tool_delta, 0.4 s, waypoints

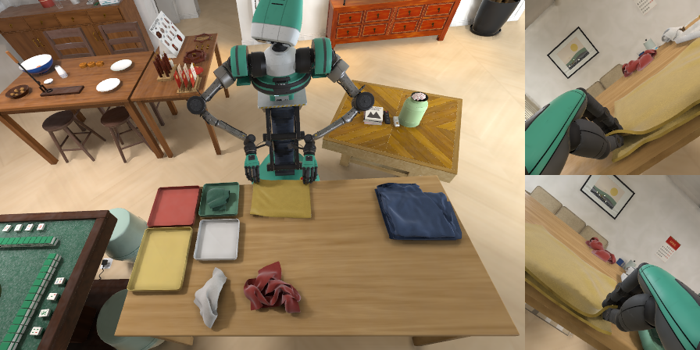R -129 1072 804, 6 81 -59, 8 -59 -80, 0, tips 13 38 125, 21 51 126, 4 49 127, -13 47 122, -27 49 109. L 123 1079 780, -7 81 -58, 9 58 81, 0, tips 15 -36 125, 21 -50 126, 4 -49 126, -13 -47 122, -28 -49 109. Base. Camera 1108, -7 79 61, 100 9 0

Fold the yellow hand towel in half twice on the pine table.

R499493506500500500500t504526490i499487495m501492496r500500500l500500500 L500501501500500500501t502475490i498513495m500506497l500500500 B500500500
